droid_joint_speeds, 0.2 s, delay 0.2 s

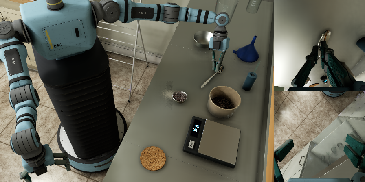R joints 70 0 45 0 -115 0, 552 -212 67, 0 0 -100, 0 100 0, 120. L joints 20 75 39 92 -84 -106, 329 647 31, 42 -19 -88, 78 57 25, 7. Torso joints 308. Camera 982 -52 915, -59 24 -77, 40 92 -1

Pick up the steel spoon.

[0.00, 0.00, -0.01, 0.00, 0.01, 0.00, 0.00, 0.35, -0.14, -0.06, -0.33, -0.33, -0.37, 0.94, 0.000]
